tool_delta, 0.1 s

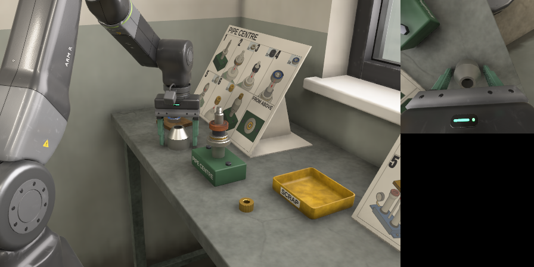R -57 408 914, 0 100 0, -100 0 5, 76. Base. Camera 425, 0 39 92, 100 0 0

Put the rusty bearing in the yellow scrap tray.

R500500497 B500500500
